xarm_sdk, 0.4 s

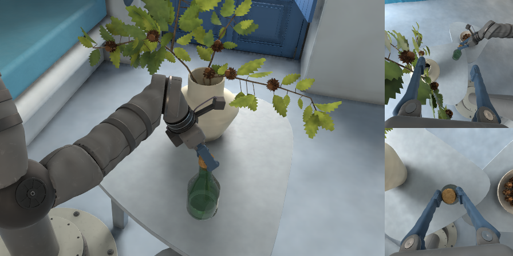R 486 -292 674, 45 -1 -89, -1 -100 0, 38. L 480 55 976, 26 -72 -65, -94 -33 0, 124. Camera 137 -844 1318, 37 67 -64, 89 -45 4
right.set_servo_cartesian([486.0, -291.6, 674.5, 179.7, -26.9, -0.3])
right.set_gripper_position(261)
left.set_servo_cartesian([479.6, 54.5, 975.9, -179.6, -49.4, -70.9])
left.set_gripper_position(850)

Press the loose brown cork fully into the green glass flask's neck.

right.set_servo_cartesian([486.2, -291.6, 672.3, 179.6, -27.0, -0.3])
right.set_gripper_position(196)
left.set_servo_cartesian([479.5, 54.7, 975.9, -179.6, -49.4, -70.9])
